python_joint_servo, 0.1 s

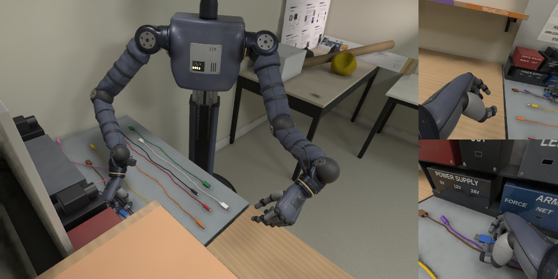R joints 11 43 -42 92 1 -39 103, 542 -260 2, 31 44 -84, 81 -58 0, 14, tips 17 27 106, 17 68 108, 6 43 74, -10 40 66, -21 39 59. L joints 40 16 1 64 63 -81 -6, 646 190 203, -21 -67 -71, -96 29 0, 17, tips 15 -24 125, 15 -69 125, 6 -43 74, -10 -40 66, -21 -39 60. Torso joints 761. Base. Camera 1110 37 786, -81 0 -59, -4 100 6
right.servo_j([0.201, 0.755, -0.738, 1.610, 0.023, -0.673, 1.800])
right.gripper.move(0.014)
right.move_thumb(0.017, 0.027, 0.106)
right.move_index(0.017, 0.068, 0.108)
right.move_middle(0.006, 0.043, 0.074)
right.move_ring(-0.010, 0.040, 0.066)
right.move_little(-0.021, 0.039, 0.059)
left.servo_j([0.695, 0.279, 0.014, 1.122, 1.092, -1.419, -0.104])
left.gripper.move(0.017)
left.move_thumb(0.015, -0.024, 0.125)
left.move_index(0.015, -0.069, 0.125)
left.move_middle(0.006, -0.043, 0.074)
left.move_ring(-0.010, -0.040, 0.066)
left.move_little(-0.021, -0.039, 0.060)
torso.move(0.761)
base.move(0.000, 0.000, 0.000)

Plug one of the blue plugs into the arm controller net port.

right.servo_j([0.209, 0.755, -0.740, 1.598, 0.032, -0.665, 1.793])
right.move_index(0.017, 0.067, 0.108)
left.move_middle(0.006, -0.043, 0.075)
left.move_ring(-0.010, -0.040, 0.065)
